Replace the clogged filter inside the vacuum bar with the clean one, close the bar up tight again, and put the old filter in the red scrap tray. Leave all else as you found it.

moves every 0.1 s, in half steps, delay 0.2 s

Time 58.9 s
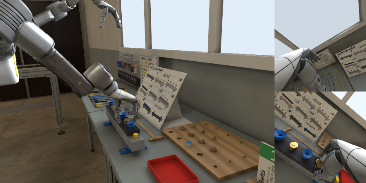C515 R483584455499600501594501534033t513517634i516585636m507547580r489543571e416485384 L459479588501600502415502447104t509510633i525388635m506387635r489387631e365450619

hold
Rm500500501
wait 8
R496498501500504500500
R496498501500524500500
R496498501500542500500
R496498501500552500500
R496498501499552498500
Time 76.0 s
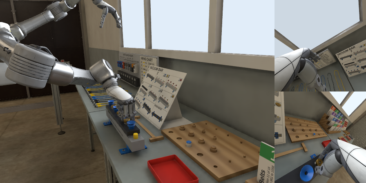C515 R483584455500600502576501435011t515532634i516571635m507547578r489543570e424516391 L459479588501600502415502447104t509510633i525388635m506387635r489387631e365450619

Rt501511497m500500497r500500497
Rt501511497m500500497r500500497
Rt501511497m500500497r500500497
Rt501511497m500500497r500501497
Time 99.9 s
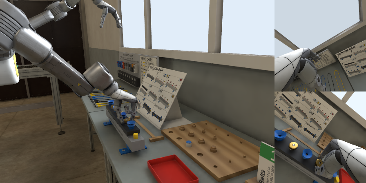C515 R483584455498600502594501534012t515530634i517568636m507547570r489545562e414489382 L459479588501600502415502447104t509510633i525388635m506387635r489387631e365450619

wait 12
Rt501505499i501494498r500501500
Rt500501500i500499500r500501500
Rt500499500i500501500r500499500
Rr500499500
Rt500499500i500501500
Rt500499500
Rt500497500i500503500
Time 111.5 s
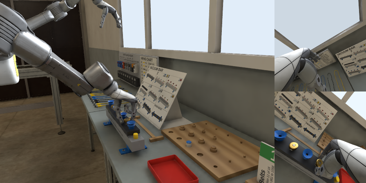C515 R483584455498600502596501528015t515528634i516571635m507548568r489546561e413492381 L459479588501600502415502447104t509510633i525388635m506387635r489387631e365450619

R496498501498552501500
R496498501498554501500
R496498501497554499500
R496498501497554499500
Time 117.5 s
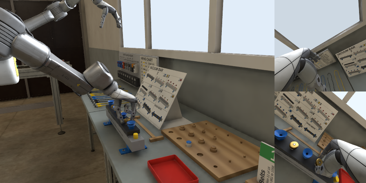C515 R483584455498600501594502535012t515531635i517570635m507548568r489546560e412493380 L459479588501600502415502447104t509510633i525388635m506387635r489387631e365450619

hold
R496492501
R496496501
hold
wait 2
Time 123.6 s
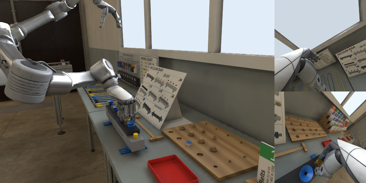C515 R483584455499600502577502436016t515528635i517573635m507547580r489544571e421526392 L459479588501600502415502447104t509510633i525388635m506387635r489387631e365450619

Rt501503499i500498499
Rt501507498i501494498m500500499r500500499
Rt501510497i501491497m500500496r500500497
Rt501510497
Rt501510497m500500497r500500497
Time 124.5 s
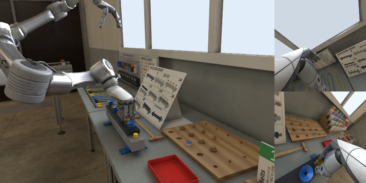C515 R483584455499600502577502436011t515531634i516570635m507547574r489544566e421526392 L459479588501600502415502447104t509510633i525388635m506387635r489387631e365450619

hold
Rt501510497m500500497r500501497
hold
Rt501510497m500501497r500501498
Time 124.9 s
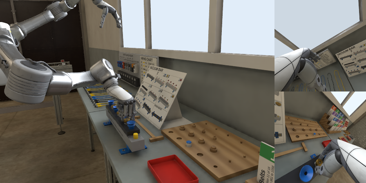C515 R483584455499600502577502436011t515531634i516570635m507547571r489545563e421526392 L459479588501600502415502447104t509510633i525388635m506387635r489387631e365450619

hold
hold
Rt501510498m500501499r500501499
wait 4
R497496499500486500500
R497496499500464500500
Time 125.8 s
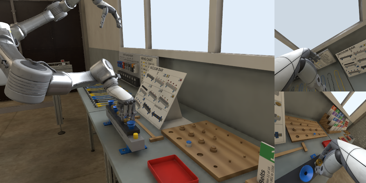C515 R483584455499600502577502436012t515531634i516570635m507549567r489546560e421526392 L459479588501600502415502447104t509510633i525388635m506387635r489387631e365450619

R497496499502446499500
R497496499502440499500
R497496499502442499500
R497496499502444499500
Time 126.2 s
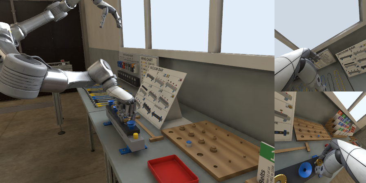C515 R483584455498600501591502459012t515531634i516570635m507549567r489546560e417518385 L459479588501600502415502447104t509510633i525388635m506387635r489387631e365450619

R496496501502444499500
R496496501502444499500
R497496499502446499500
R497496499502446499500
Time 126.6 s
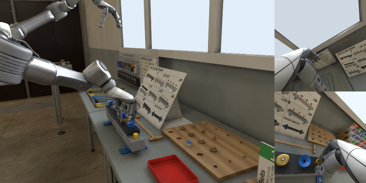C515 R483584455498600500600502497012t515532634i516570635m507549567r489546560e412506381 L459479588501600502415502447104t509510633i525388635m506387635r489387631e365450619

R497496499502450499500
R498496501502468499500
hold
hold
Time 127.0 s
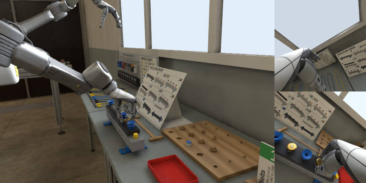C515 R483584455498600500595502532012t515532634i516570635m507549567r489546560e411496380 L459479588501600502415502447104t509510633i525388635m506387635r489387631e365450619

R497498499500500500500
R497496499
hold
hold
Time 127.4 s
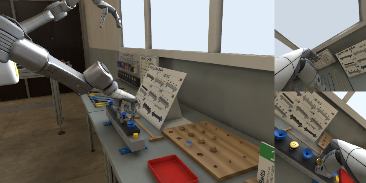C515 R483584455498600500594502534012t515532634i516570635m507549567r489546560e411496380 L459479588501600502415502447104t509510633i525388635m506387635r489387631e365450619

R497494502
hold
R497492502
R496496501
hold
Rt500510497
Rt500509497
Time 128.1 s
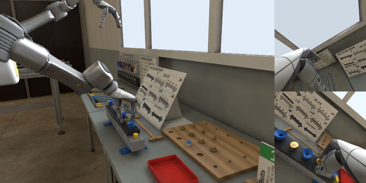C515 R483584455498600500594502534012t515532634i516570635m507549567r489546560e411496380 L459479588501600502415502447104t509510633i525388635m506387635r489387631e365450619

Rt500509498
Rt500509498
Rt500509498
Rt500510498
Rt500509498
Rt501510497
hold
R498498501
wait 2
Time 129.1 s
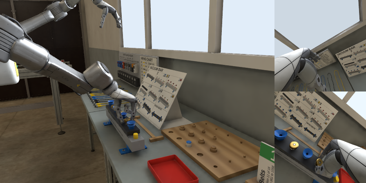C515 R483584455498600500594502534012t515531634i516570635m507549567r489546560e411496380 L459479588501600502415502447104t509510633i525388635m506387635r489387631e365450619

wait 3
Rt501505499i501496499
Rt500501500i500500501
Rt500499500i500501500
hold
Rt500499499i500501499
hold
hold
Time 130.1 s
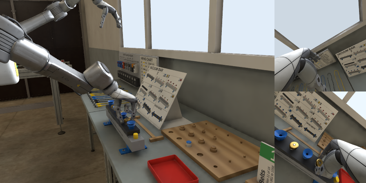C515 R483584455498600500594502534015t515529634i516572635m507549567r489546560e411496380 L459479588501600502415502447104t509510633i525388635m506387635r489387631e365450619

Rt500501500i500499500
Ri500499500
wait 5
R497498499500512500500
R497498499500530500500
R497498499500546500500
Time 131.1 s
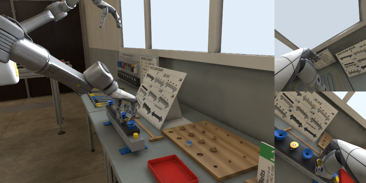C515 R483584455498600500595502532015t515529634i516571635m507549567r489546560e411497380 L459479588501600502415502447104t509510633i525388635m506387635r489387631e365450619

R496496501500552500500
R494498499498552501500
R496498501497552499500
R497498499497554499500i500499500
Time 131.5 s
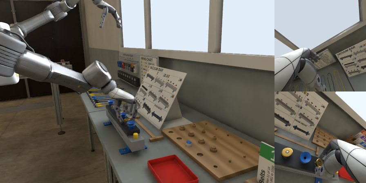C515 R483584455498600502600502498015t515529634i516572635m507549567r489546560e412508380 L459479588501600502415502447104t509510633i525388635m506387635r489387631e365450619

R496498501498556501500
R496498501498558501500
R496498501498560501500
R496498501497558502500
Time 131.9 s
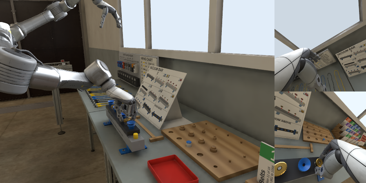C515 R483584455498600502592503460015t515529634i516572635m507549567r489546560e416521386 L459479588501600502415502447104t509510633i525388635m506387635r489387631e365450619

R497498502497540502500
hold
hold
Ri500498500
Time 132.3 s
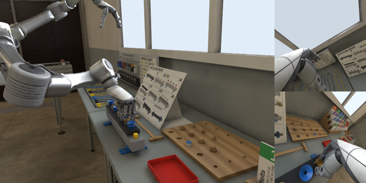C515 R483584455498600502577503436015t515529634i516572635m507549567r489546560e420529392 L460479588501600502415502447104t509510633i525388635m506387635r489387631e365450619

hold
R497498499
hold
hold
hold
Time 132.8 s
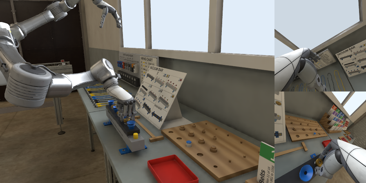C515 R483584455498600501577503436015t515529634i516572635m507549567r489546560e420529392 L459479588501600502415502447104t509510633i525388635m506387635r489387631e365450619

Rt500502500i501500500m500498513r500497511
Rt500503500
Rt500503500
Rt500501500i500497500
Rt500505499i500493499m500501498r500500498
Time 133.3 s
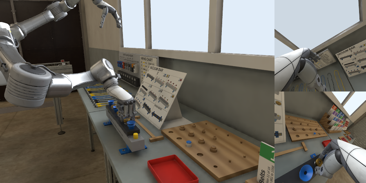C515 R483584455498600501577503436013t515531634i517572635m507546580r489543571e420529392 L459479588501600502415502447104t509510633i525388635m506387635r489387631e365450619

Rt500507498i500491498m500500496r500500497
Rt501508498i501491498r500500497
Rt500508498i501491498m500500497r500500497
Rt500508498m500500497r500500497
Rt500508498m500500497r500500497
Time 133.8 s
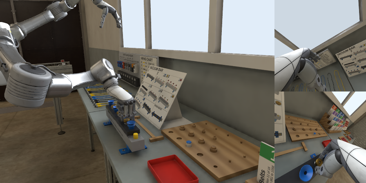C515 R483584455498600501577503436011t515531634i516570635m507547576r489543568e420529392 L459479588501600502415502447104t509510633i525388635m506387635r489387631e365450619

Rt500508499m500500497r500501497
hold
Rt500508498m500500497r500501497
hold
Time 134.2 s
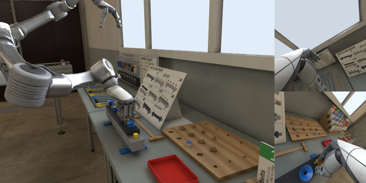C515 R483584455498600501577503436011t515531634i516570635m507547573r489544564e420529392 L459479588501600502415502447104t509510633i525388635m506387635r489387631e365450619

Rt500508498m500500497r500501498
hold
hold
Rt500508498m500501499r500501499
hold
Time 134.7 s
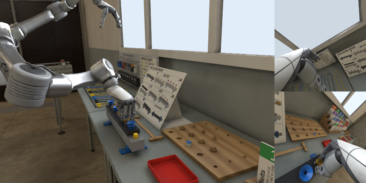C515 R483584455498600501577503436011t515531634i516570635m507548568r489546561e420529392 L459479588501600502415502447104t509510633i525388635m506387635r489387631e365450619

hold
R497496499502490499500
R497498499502468499500
R497498499500448500500
R497496499499440498500
R497496499501440497500
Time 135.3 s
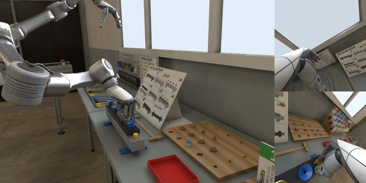C515 R483584455497600502585503448012t515531634i516570635m507548568r489546560e417524388 L459479588501600502415502447104t509510633i525388635m506387635r489387631e365450619

R497496499502442499500
R497498499502444499500
R497498499502444499500
R497496499502444499500
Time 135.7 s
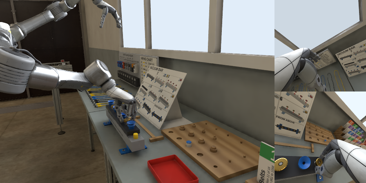C515 R483584455497600500599503487012t515531634i516570636m507548568r489546560e412513381 L459479588501600502415502447104t509510633i525388635m506387635r489387631e365450619

R497496499502444499500
R498496501502450499500
R497498499502470499500
R497498499503488501500
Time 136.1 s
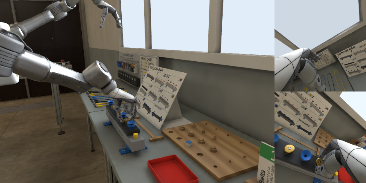C515 R483584455498600499597502526012t515532634i516571636m507548568r489546560e410501379 L459479588501600502415502447104t509510633i525388635m506387635r489387631e365450619

hold
hold
hold
R497496499
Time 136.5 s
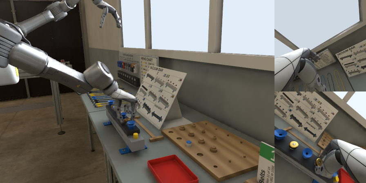C515 R483584455498600500594502534012t515531634i516570636m507548568r489546560e410499379 L459479588501600502415502447104t509510633i525388635m506387635r489387631e365450619

hold
R497494499
hold
R496494501
R496496501
hold
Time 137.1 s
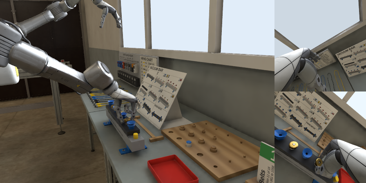C515 R483584455498600500594502534012t515531634i516570636m507548568r489546560e410499379 L459479588501600502415502447104t509510633i525388635m506387635r489387631e365450619

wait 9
R497498499
hold
hold
hold
hold
hold
Rt500505499i501495499
Rt500501500i500499500
Rt500499500i500501500
hold
Rt500499500i500501500
Rt500499500i500501500
Rt500498500i500501500
Rt500499500
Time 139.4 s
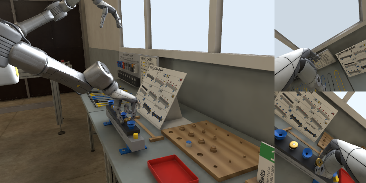C515 R483584455498600500594502534016t515528634i516573636m507548568r489546560e410499379 L459479588501600502415502447104t509510633i525388635m506387635r489387631e365450619

Ri500501500m500499503r500499503
Rm500499506r500499506
Rm500498508r500499506
Rm500498505r500499506
Ri500499500m499500505r500499505
Rm499502504r500499504
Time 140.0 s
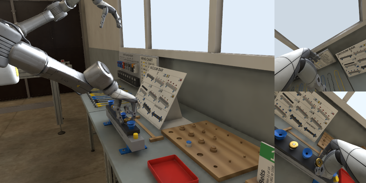C515 R483584455498600500594502534016t515528634i516574636m507546575r489545566e410499379 L459479588501600502415502447104t509510633i525388635m506387635r489387631e365450619

hold
Rm500501502
hold
Rm500500501
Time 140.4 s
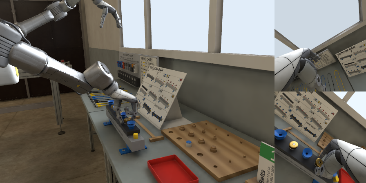C515 R483584455498600500594502534016t515528634i516573636m507547580r489544571e410499379 L459479588501600502415502447104t509510633i525388635m506387635r489387631e365450619

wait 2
R497498499500508500500
R496498501500526500500
R497496502500542500500
R497496502500550500500
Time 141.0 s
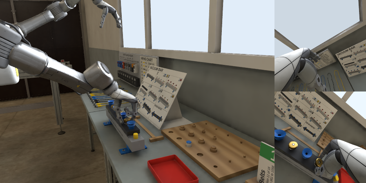C515 R483584455497600500596502527016t515528634i516573636m507547580r489544571e410502379 L459479588501600502415502447104t509510633i525388635m506387635r489387631e365450619

R498498501498554501500
R497498502498556501500
R497498502497556499500
R498498501497556499500
